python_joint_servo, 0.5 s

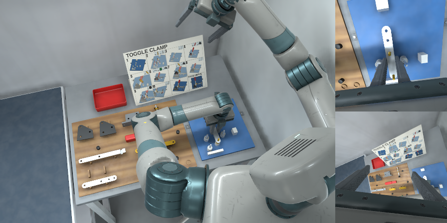R joints 84 -10 -49 69 62 -97 72, 683 221 557, 23 43 -87, -2 -89 -45, 128. L joints 46 22 -74 93 50 -90 88, 538 73 56, 0 0 -100, 37 -93 0, 24. Torso joints 929. Camera -100 211 1292, 50 8 -86, 13 -99 -1
right.servo_j([1.472, -0.170, -0.855, 1.212, 1.086, -1.691, 1.261])
right.gripper.move(0.128)
left.servo_j([0.805, 0.377, -1.286, 1.625, 0.868, -1.562, 1.529])
left.gripper.move(0.024)
torso.move(0.929)

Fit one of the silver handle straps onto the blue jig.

left.servo_j([0.790, 0.369, -1.292, 1.593, 0.851, -1.535, 1.515])
left.gripper.move(0.000)
